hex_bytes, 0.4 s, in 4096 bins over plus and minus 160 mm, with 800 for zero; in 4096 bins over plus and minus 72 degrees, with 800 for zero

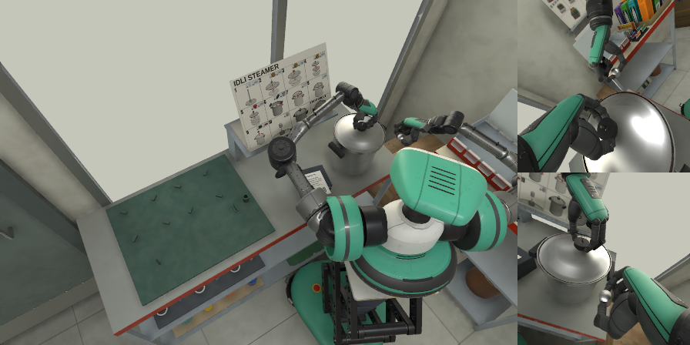R 559 1045 820, -24 97 -10, -41 0 91, 8, tips 18 30 107, 18 62 108, 6 45 63, -10 43 56, -22 42 51. L 415 1023 878, 1 100 1, -98 1 -21, 34, tips 15 -21 124, 24 -70 125, 6 -69 125, -10 -43 56, -22 -42 51. Base. Camera 1252, 0 84 54, 100 0 0

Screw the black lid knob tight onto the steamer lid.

800800800800800800FFF8008008008008008008008008008008008008008008007F17EE8047FF8068C2CF38077AF7D97F18227F37FD82A7EE800800800800800800800800800
